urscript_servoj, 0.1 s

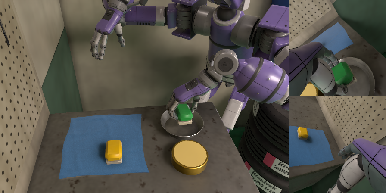R joints 116 57 -45 116 -107 105 -133, 503 -243 1077, 0 0 -100, 100 0 0, 96, tips 15 -12 123, 21 106 124, 4 106 125, -13 107 122. L joints 105 45 -62 123 69 -77 29, 478 54 932, 0 -1 -100, -71 71 0, 45, tips 16 -16 124, 21 -76 125, 4 -76 125, -12 -76 122. Torso joints 329. Camera 1044 343 1484, -61 -49 -62, -62 78 0
servoj([2.0317, 1.0034, -0.7815, 2.0226, -1.8735, 1.8310, -2.3199]) # right
rq_move(0) # right
set_thumb([0.015, -0.012, 0.123]) # right
set_index([0.021, 0.106, 0.124]) # right
set_middle([0.004, 0.106, 0.125]) # right
set_ring([-0.013, 0.107, 0.122]) # right
servoj([1.8258, 0.7790, -1.0767, 2.1451, 1.2118, -1.3400, 0.4993]) # left
rq_move(135) # left
set_thumb([0.016, -0.016, 0.124]) # left
set_index([0.021, -0.076, 0.125]) # left
set_middle([0.004, -0.076, 0.125]) # left
set_ring([-0.012, -0.076, 0.122]) # left
set_torso([0.329])

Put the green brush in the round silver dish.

servoj([1.7886, 0.7821, -1.0934, 2.1465, 1.1715, -1.3131, 0.4951]) # left
rq_move(175) # left
set_thumb([0.016, -0.033, 0.121]) # left
set_index([0.021, -0.067, 0.124]) # left
set_middle([0.004, -0.071, 0.124]) # left
set_ring([-0.013, -0.073, 0.121]) # left
